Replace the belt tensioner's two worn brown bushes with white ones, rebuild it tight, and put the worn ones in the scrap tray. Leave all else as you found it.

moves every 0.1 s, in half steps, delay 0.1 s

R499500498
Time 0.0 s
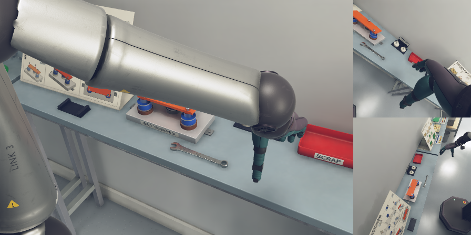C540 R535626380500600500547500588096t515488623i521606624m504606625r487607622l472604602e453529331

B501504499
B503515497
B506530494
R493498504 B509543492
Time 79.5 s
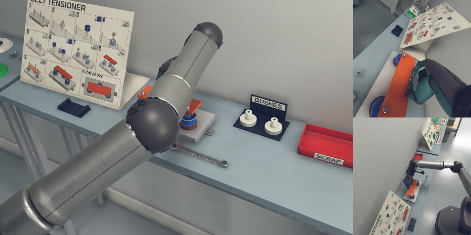C540 R489665483501600500429501570010t518529607i520564608m507545564r490542558l478541552e482609383

R498502492501640502500i498499500m500500506r500499505
R498502492501640502500r500499505l500500503
R501502493503636501500m500501502r500500502l500500502
R501498493504630500500
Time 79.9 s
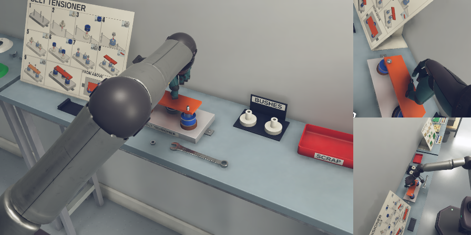C540 R488665482500600498495502600010t518530606i518565608m507543573r490540565l479539558e469588375

R502494495504626498500e336432574
R502488495504624498500
R503488496503626496500
R503488496503630496500
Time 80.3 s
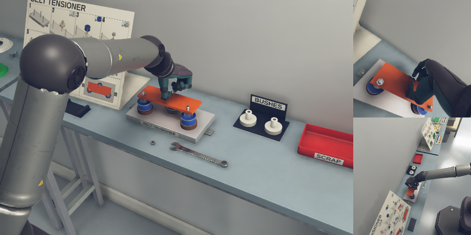C540 R488666482498600498560502580010t518530606i517565608m507544574r490540566l479539559e444575385

R501490497502636495500
R501492497500640496500
R499494498500634496500
R499498498498620496500
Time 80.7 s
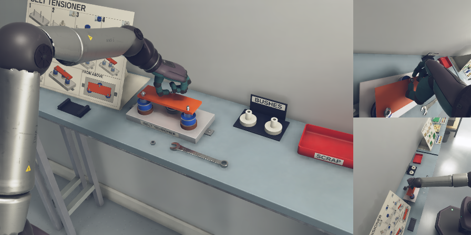C540 R488665482498600500599502511010t518530606i517565608m507544574r490540566l479539559e427580403

R496502497498594496500e497560574
R496502497499560498500
R498500496499530498500
hold
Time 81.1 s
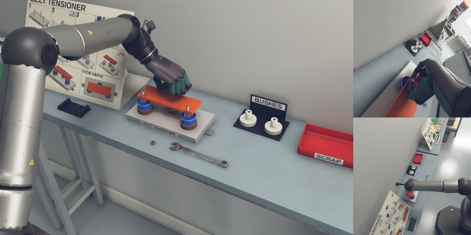C540 R488666482499600500594501466010t518530606i517565608m507544574r490540566l479539559e427586411

hold
hold
R501500497500498500500t500504500i501495500
R501500497500496500500t500505500
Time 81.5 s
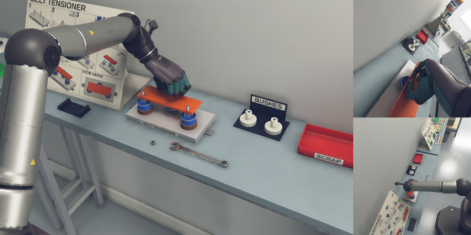C540 R488666482500600500592500461008t518530606i518564608m507544574r490540566l479539559e427587412

R501500497500492500500i501495500
R501498497500488500500i501495500
R501498497500470500500t500497500i500495500
R501498497500448500500t500498500i500498499
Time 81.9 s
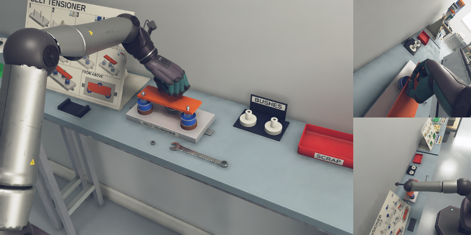C540 R488666482500600500595500468003t518533606i519558609m507544574r490540566l479539559e427586411

R501498497501418502500t500504497i500495496m500500498r500500498l500500499
R501500497501394502500t501509496i502492494m500500497r500500497l500500497
R501498497502378499500t501510495i502491494m500500497l501500497
R501498497502372499500t501511495i502489495m500500497r500500497
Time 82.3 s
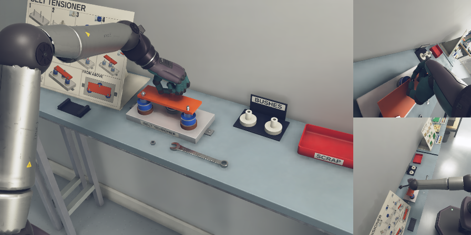C540 R488666482499600499598501519002t518533606i519557607m507544571r490540563l479539557e428578400

R501500497502372499500m500500497r500500497l501501498
R501500497502374499500t501510495m500500497l500500498e601490410
R501502497502378499500i502489494m500500497r500500497l500500498
R501502497502380499500m500500497l500500498
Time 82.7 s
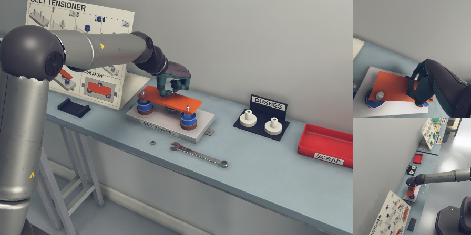C540 R488666482499600498563502577002t518534606i518558608m507544567r490540560l479540554e442575386

R502502499503378501500m500500497r500501497l500501498
R502500499503374501500
R502498499504370503500m500501498l500501498
R502498499504368503500m500501498r499501499e645642479
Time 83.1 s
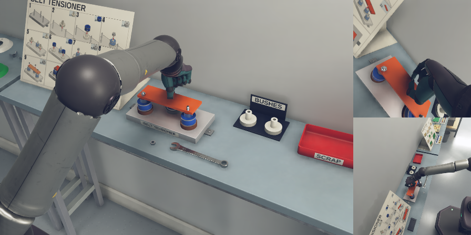C540 R488666482501600498500502600002t518534606i518558608m507544564r490541557l479541552e467587375

R504498498505368504500
R504498498505368504500
R504500498502374504500r500502499l500501500
R502500499502382504500
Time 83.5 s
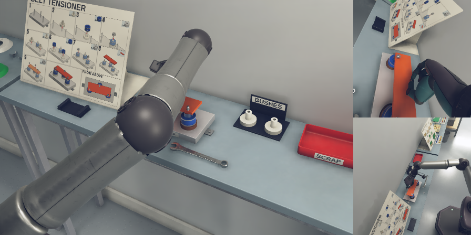C540 R488665483501600499441501581003t519533607i518557608m507545563r490542557l478541551e480603377

R501500497499402503500
R501502497499424503500
R501502497499450503500
R503502496
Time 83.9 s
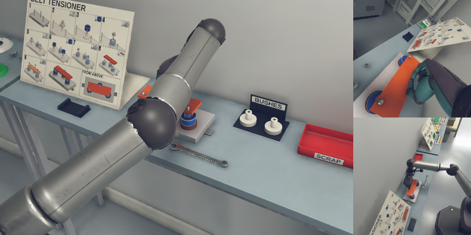C540 R488665483500600500408500540003t519534606i518557608m507545563r490543556l478542551e481617393

hold
hold
hold
Ri502490495
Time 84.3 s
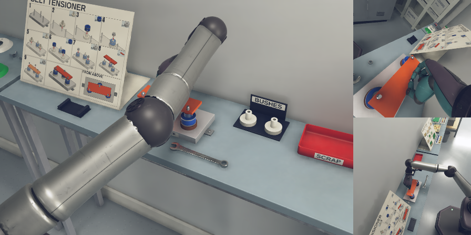C540 R488665483499600500405499532003t519534606i518557608m507545563r490543556l478542551e479619397

R503500496499506498500t500505498i501495498
R503498496499514498500t500499500i500501500
R504496495500538500500t500497500i500502500
R504494495498562501500t500495502i499505500
R503494496500592500500t500496500
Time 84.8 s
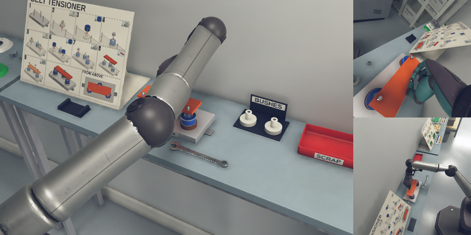C540 R488665483500600500410500543005t519532606i518559608m507545563r490543556l478542551e481616392

R500496496500616500500e501412388
R499498494501630502500i500503500m500499504r500498503l501498502
R499498494503636501500t499500500i500502500m500499506r500497504l500499503
R499500494503638501500m500500506r500498506l501498506
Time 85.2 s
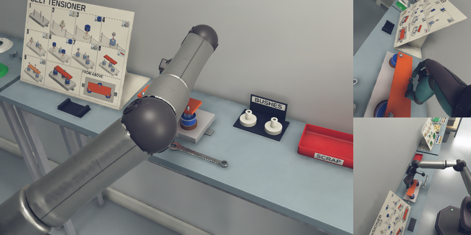C540 R489665483501600499443501582010t519529606i518563608m507545564r490543557l478541551e481605379

R499502494503638501500m499500506r500499503l500500504
R501500493503634501500m499500505r500500502l500500502
R501498493504630498500m500499504r500500502l500500502
R502492495504626498500m500500502
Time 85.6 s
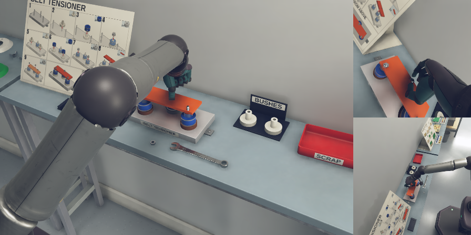C540 R488666482499600498522502597010t518529607i518564608m506544572r490540562l478540556e457580378

R502488495503622496500r500500502e345456583
R503486496503624496500m500500501r500500502l500500501e370484583
R503488496503630496500r500500502e395506588
R501490497502636495500e418526593
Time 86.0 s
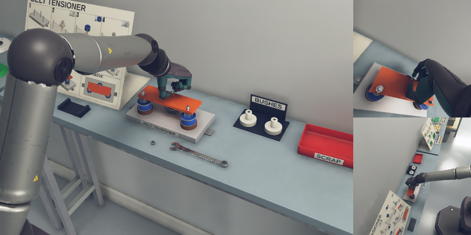C540 R488666481498600499578503562010t518529606i518564608m506543574r490540565l478540558e435575391

R499492498500640496500r500500501
R497494499500634496500l501499501
R497498499498620496500
R496502497498592496500
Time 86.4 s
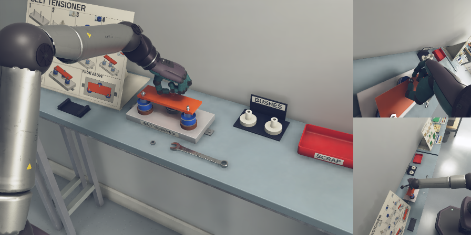C540 R488665482498600500600502502010t518529606i518564608m506543574r490540566l478540559e428580402

R496502497498556496500
R496500497499528498500
hold
hold
